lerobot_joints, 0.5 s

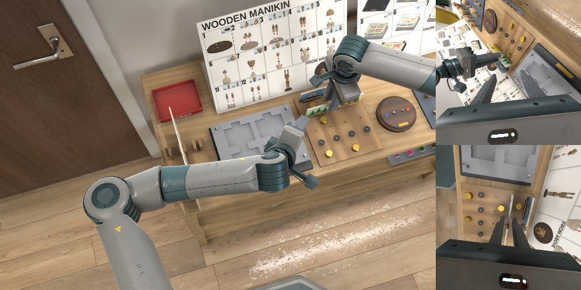R joints 86 39 -98 84 88 -80 -45, 682 -278 70, 0 0 -100, 100 1 0, 22. L joints 79 17 -89 118 40 -69 -28, 588 -131 165, 51 -49 -71, -50 50 -71, 68. Torso joints 667. Base. Camera 218 136 1233, 35 -5 -94, -28 -96 -5
{"right_j1.pos": 86.2, "right_j2.pos": 39.4, "right_j3.pos": -97.8, "right_j4.pos": 84.0, "right_j5.pos": 87.7, "right_j6.pos": -79.6, "right_j7.pos": -45.2, "right_grip.pos": 17, "left_j1.pos": 78.5, "left_j2.pos": 17.1, "left_j3.pos": -89.1, "left_j4.pos": 117.8, "left_j5.pos": 40.0, "left_j6.pos": -68.9, "left_j7.pos": -28.1, "left_grip.pos": 53, "t1.pos": 666.7, "forward.pos": 0.0, "left.pos": 0.0, "turn_left.pos": 0.0}

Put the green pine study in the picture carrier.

{"right_j1.pos": 85.7, "right_j2.pos": 39.4, "right_j3.pos": -97.8, "right_j4.pos": 83.9, "right_j5.pos": 87.4, "right_j6.pos": -79.2, "right_j7.pos": -45.3, "right_grip.pos": 17, "left_j1.pos": 78.5, "left_j2.pos": 17.1, "left_j3.pos": -89.1, "left_j4.pos": 117.8, "left_j5.pos": 40.0, "left_j6.pos": -68.9, "left_j7.pos": -28.1, "left_grip.pos": 53, "t1.pos": 666.7, "forward.pos": -0.1, "left.pos": 0.1, "turn_left.pos": 0.0}
